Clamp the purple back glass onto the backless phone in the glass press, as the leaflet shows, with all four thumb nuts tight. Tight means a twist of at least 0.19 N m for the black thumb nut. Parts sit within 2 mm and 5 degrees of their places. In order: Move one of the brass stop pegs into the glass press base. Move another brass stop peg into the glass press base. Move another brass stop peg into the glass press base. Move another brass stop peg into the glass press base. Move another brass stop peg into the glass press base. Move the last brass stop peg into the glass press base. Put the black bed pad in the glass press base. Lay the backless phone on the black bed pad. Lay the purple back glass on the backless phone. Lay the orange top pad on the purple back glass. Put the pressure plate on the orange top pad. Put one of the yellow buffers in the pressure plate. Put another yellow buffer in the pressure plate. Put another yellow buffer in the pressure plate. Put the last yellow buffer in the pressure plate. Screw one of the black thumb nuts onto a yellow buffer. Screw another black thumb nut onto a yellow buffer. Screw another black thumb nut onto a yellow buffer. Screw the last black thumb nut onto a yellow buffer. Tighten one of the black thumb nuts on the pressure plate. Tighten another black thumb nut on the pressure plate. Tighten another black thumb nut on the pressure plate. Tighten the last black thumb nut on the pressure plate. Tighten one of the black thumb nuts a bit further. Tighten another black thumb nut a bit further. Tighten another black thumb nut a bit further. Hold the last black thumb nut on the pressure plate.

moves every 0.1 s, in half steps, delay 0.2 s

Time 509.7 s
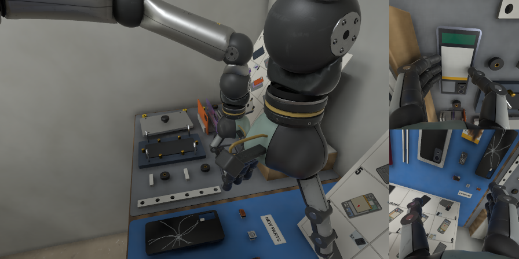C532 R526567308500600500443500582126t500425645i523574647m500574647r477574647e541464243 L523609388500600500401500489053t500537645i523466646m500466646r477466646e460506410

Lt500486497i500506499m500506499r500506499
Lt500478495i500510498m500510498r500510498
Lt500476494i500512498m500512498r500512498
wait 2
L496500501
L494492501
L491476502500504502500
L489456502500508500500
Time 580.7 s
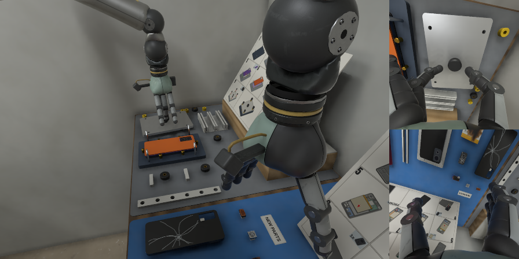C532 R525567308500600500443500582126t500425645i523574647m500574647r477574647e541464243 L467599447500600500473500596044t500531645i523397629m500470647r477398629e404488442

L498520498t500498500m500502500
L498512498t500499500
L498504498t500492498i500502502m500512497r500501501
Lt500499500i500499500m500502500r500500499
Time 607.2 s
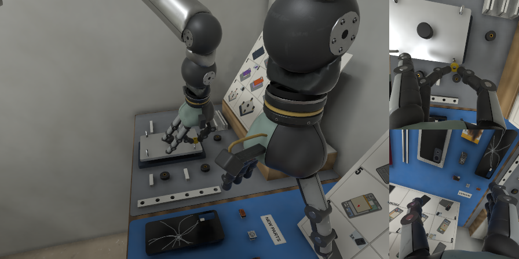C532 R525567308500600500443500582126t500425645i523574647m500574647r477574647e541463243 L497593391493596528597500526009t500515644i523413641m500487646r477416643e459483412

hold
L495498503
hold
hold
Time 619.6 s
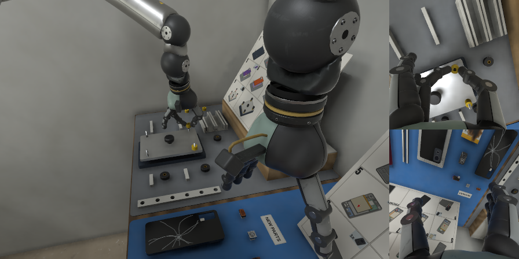C532 R526567308500600500443500582126t500425645i523574647m500574647r477574647e541463243 L490597422508595529597500475011t500517645i523422645m500488646r477422645e432488433

L498508500
L498510500
L498510500
L498508500
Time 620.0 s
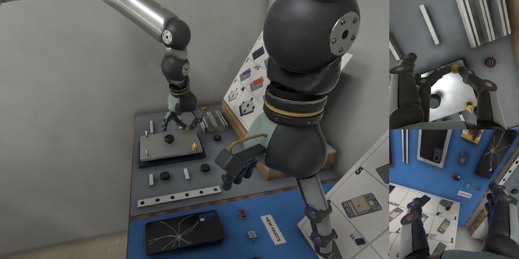C532 R526567308500600500443500582126t500425645i523574647m500574647r477574647e541463243 L490600422507595529597500475011t500517645i523422645m500488646r477422645e433489433

L498504500
L498498500
hold
hold
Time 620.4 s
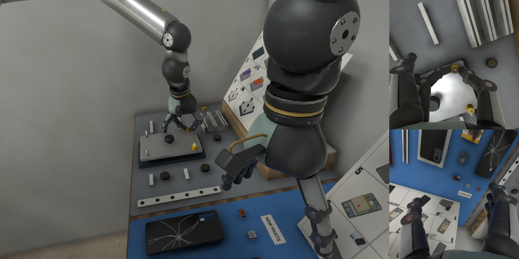C532 R525567308500600500443500582126t500425645i523574647m500574647r477574647e541463243 L490601422507595529597500475011t500517645i523422645m500488646r477421645e433490433

hold
hold
hold
Lt500490497
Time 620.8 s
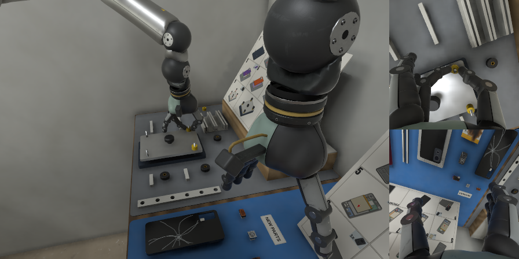C532 R526567308500600500443500582126t500425645i523574647m500574647r477574647e541464243 L490601422507596529597500475011t500517645i523422645m500488646r477421645e433490433

Lt500495498m500507497
Lt500500499m500500501r500501500
Lt500501500m500499500r500500501
Lr500499500
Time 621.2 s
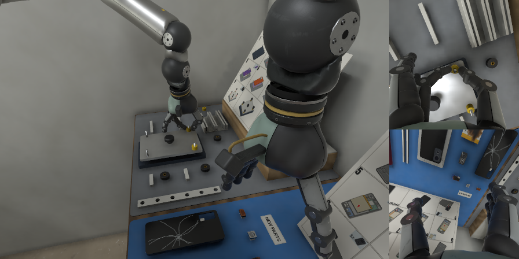C532 R526567308500600500443500582126t500425645i523574647m500574647r477574647e541463243 L490601422507595529597500475011t500517645i523422645m500488646r477421645e433490433

Lt500501500m500499499r500501500
Lt500502500r500501500
Lt500506500i500497499m500494500r500498499
Lt500508500i500487493m500492500r500494497
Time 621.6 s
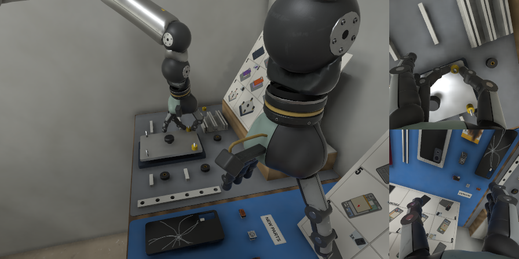C532 R526567308500600500443500582126t500425645i523574647m500574647r477574647e541463243 L490601422507595529597500475015t500518645i523422645m500486646r477421645e433490433

Lt500506500i500485491r500480488
Lt500502500i500486492r500478485
Li500488491r500484488
Li500490492r500494495
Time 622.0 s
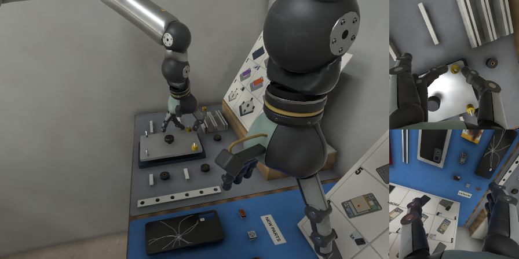C532 R526567308500600500443500582126t500425645i523574647m500574647r477574647e541463243 L490601422507595529597500475027t500525645i523412640m500479646r477414641e433490433

Lr500498498
Li500495496
L498494500r500499499
L498488500
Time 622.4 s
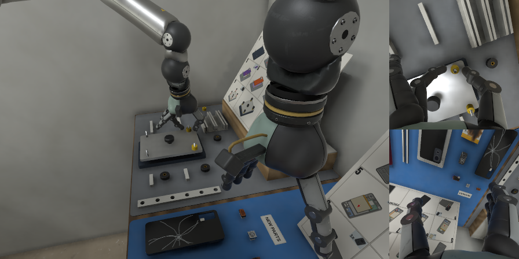C532 R525567308500600500443500582126t500425645i523574647m500574647r477574647e541463243 L490601422508595529597500475029t500525645i523400631m500478646r477398630e433490433

L498480498
L498474500
L496476507498492500500t500498500m500502500
L496480518494478499500t500494498i500502502m500508498r500503502
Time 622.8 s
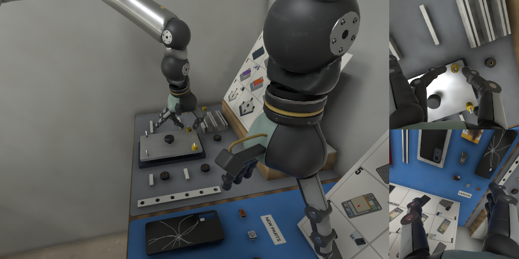C532 R526567308500600500443500582126t500425645i523574647m500574647r477574647e541463243 L490599422508595529597500475029t500525645i523397629m500478646r477398629e432489433

L495490534486456499500t500498500i500501500m500502500r500500499
L493500550478434497500t500501500m500499500r500499499
L489506559474420496500t500502501i500499499m500496501
L490508561475416494500i500498498r500499500
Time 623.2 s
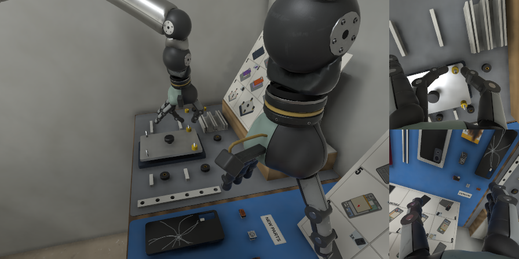C532 R525567308500600500443500582126t500425645i523574647m500574647r477574647e541463243 L489595426504597525600498493022t500522644i523398630m500482645r477400631e430488434

L488510563477416491500i500498498
L486512562481416485500i500496496
L485510560484418480500i500496496e445522517
L485510560484416478500i500496496e441522516
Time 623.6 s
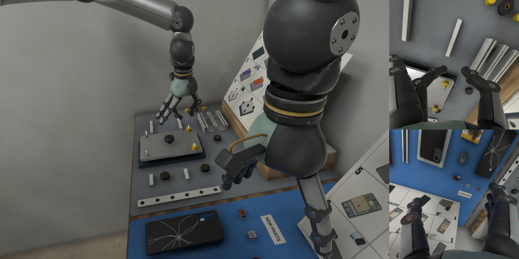C532 R526567308500600500443500582126t500425645i523574647m500574647r477574647e541463243 L488597439498600506585498553027t500523645i523401632m500479646r477397629e423493437

L485508560487414477500e434524512
L485508560491416475500e432526510
L485508560498414473500r500500499e429522507
L484510556502416474500
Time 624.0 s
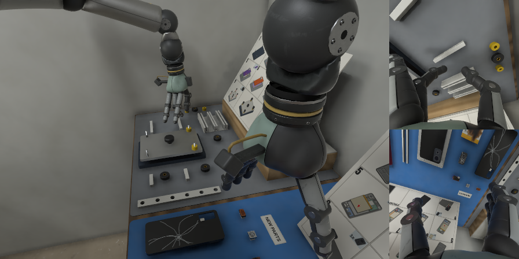C532 R525567308500600500443500582126t500425645i523574647m500574647r477574647e541464243 L485600452513599497536498593027t500524645i523402633m500478646r477398630e409498441

L486510554504416472500i500496496r500499499
L488512553506416473500r500496496
L491514539504436480500r500496496
L496516518502470490500i500494494
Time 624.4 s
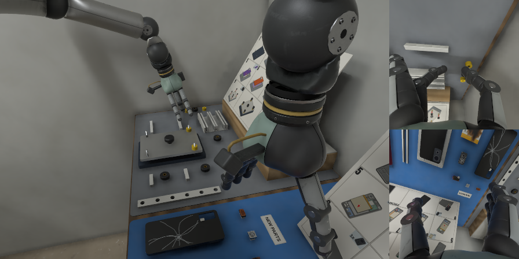C532 R525567308500600500443500582126t500425645i523574647m500574647r477574647e541463243 L483602466530595511472498596027t500524645i523402633m500478646r477401632e394503442

L499512504r500498498
L498506498
Li500496496
hold
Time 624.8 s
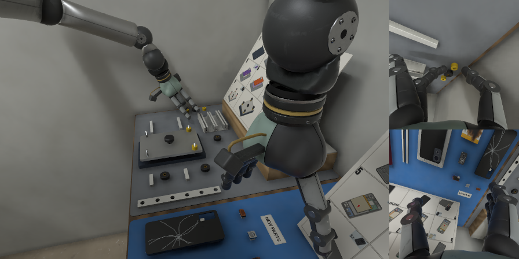C532 R525567308500600500443500582126t500425645i523574647m500574647r477574647e541463243 L481606472534592522445500584027t500524645i523401633m500478646r477400632e391506441

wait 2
L500498498
L502498498i500496496
L502498498
hold
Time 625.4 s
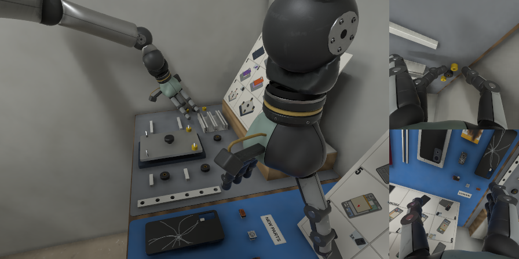C532 R525567308500600500443500582126t500425645i523574647m500574647r477574647e541463243 L481606472534591522446500584027t500524645i523402633m500478646r477401632e391506441

hold
Li500496496
L496504499500500498500
L492512498
L490516498
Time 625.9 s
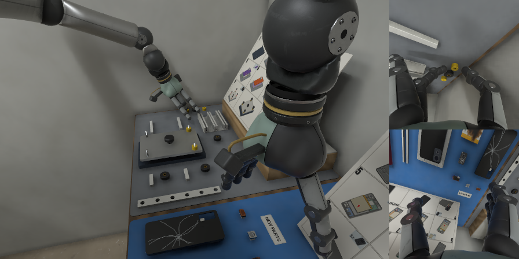C532 R525567308500600500443500582126t500425645i523574647m500574647r477574647e541463243 L482606472534591522446500584027t500524645i523402633m500478646r477401632e391506441

L495518497i500494494
L498514498
L502508498
L508502502i500496496
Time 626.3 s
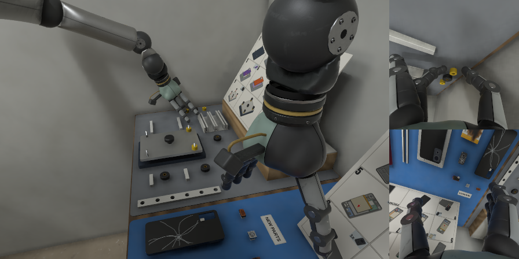C532 R525567308500600500443500582126t500425645i523574647m500574647r477574647e541463243 L481610472534591522446500584027t500524645i523402633m500478646r477401632e391508441

L513502505
L517502508
L518502510t500501500
L516502510
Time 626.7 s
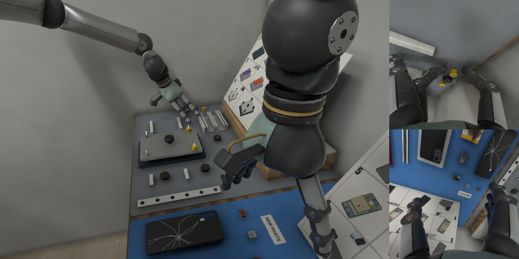C532 R525567308500600500443500582126t500425645i523574647m500574647r477574647e541463243 L482610472534591523446500584027t500523645i523401632m500478646r477401632e393509441

L513502507i500496496
L509502504t500502501
L507502504t500500501m500501501
Lt500497501m500504501
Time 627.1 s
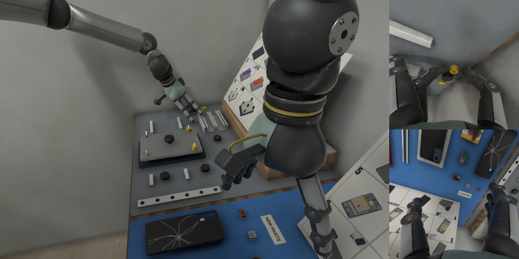C532 R525567308500600500443500582126t500425645i523574647m500574647r477574647e541464243 L485611474534591523446500584026t500523644i523402633m500478646r477401632e396509440

Lt500496500m500504500
Lt500495500m500505500
Lt500495500m500506500
L500500498t500495500m500506500
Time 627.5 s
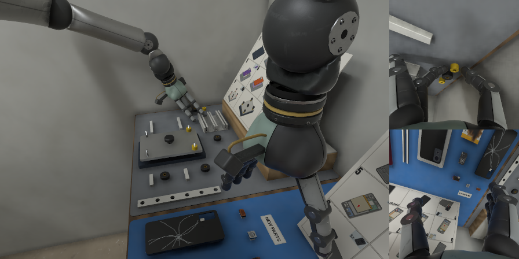C532 R525567308500600500443500582126t500425645i523574647m500574647r477574647e541463243 L486610475534591523445500584024t500522645i523402633m500480647r477401632e397509440

L500496498t500495500m500506500
L498492498t500494500m500506500
L498488498t500498499i500496496m500505498e503490503
L498484498t500495497i500498498m500511495r500499499
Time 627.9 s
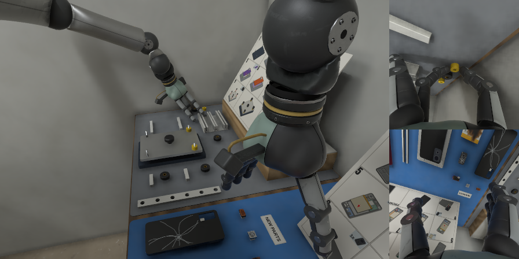C532 R525567308500600500443500582126t500425645i523574647m500574647r477574647e541464243 L486610475534591523446500584016t500519645i523402633m500485647r477401632e397509440

L497480495t500495497i500502502r500503503
L491474486500504500500t500495498i500503503m500508497r500505504
L484466472500510500500i500503502m500507497
L473450447500520500500i500503502r500503502
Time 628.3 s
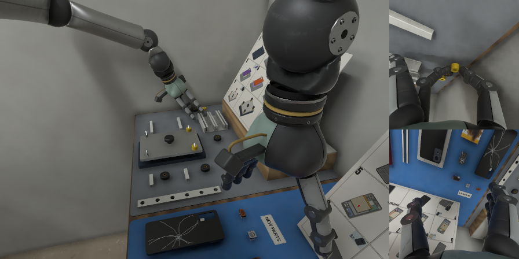C532 R525567308500600500443500582126t500425645i523574647m500574647r477574647e541464243 L486608475535591522446500584013t500518645i523403634m500487647r477401633e396507441

L462438422500528500500r500503502
L457440408500534500500m500508497r500504503
L456452404500536500500t500493498i500499499m500509496r500506504
L452472395498540500500t500492497i500499499m500511495
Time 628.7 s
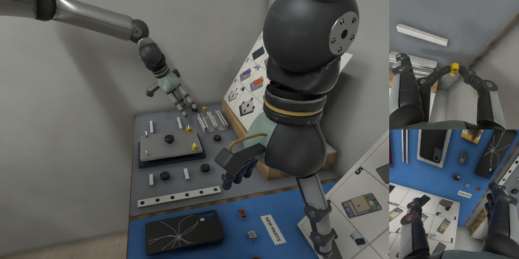C532 R525567308500600500443500582126t500425645i523574647m500574647r477574647e541464243 L480598464537591518458500591014t500518645i523410639m500487647r477407637e385502441

L450490391498542500500t500491497i500499499m500513495
L449500388500542500500i500498499m500514494r500504502
L450500391500540500500t500490496m500516493r500504502e459488489
L449498390498540502500t500491497i500497498m500513495r500504502
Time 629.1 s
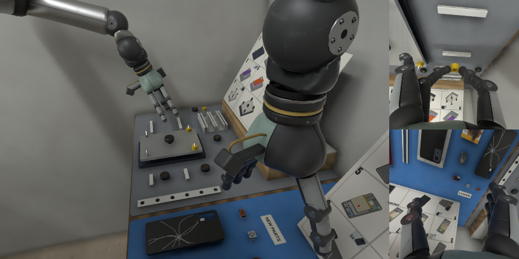C532 R525567308500600500443500582126t500425645i523574647m500574647r477574647e541464243 L470591442541591506486500599013t500518645i523414642m500487646r477412640e370499439

L455498400498538500500m500515494r500504502
L466508431498526500500m500513495r500504502
L486512470500512500500m500515494r500504502
L496510491t500492497m500513495r500503501
